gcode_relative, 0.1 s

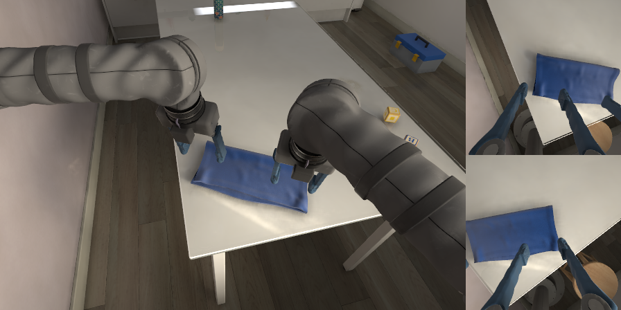R 633 -75 822, 28 5 -96, 13 -99 -1, 64. L 608 133 845, 28 2 -96, 14 -99 2, 70. Camera 272 -82 1290, 60 25 -76, 41 -91 2

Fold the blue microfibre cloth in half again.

T1 G91 G1 X1.6 Y15.2 Z2.5 A-0.4 B-0.1 C0.0 S61.6
T2 G91 G1 X4.2 Y18.4 Z8.3 A-0.2 B0.0 C0.0 S62.3
